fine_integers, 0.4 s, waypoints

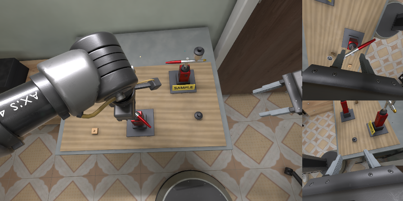R 500 -194 194, 10 66 -74, 99 -14 0, 66. L 552 211 202, 0 0 -100, -99 12 0, 44. Camera 386 139 683, 36 1 -93, -17 -98 -8
49984,-19378,19383,-19353,-16763,-7452,6582,55211,21073,20191,20863,-23440,-39,4418

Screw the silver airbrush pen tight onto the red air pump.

49934,-19386,19398,-19347,-16768,-7455,6582,55207,20986,20227,28620,-12850,-87,4417
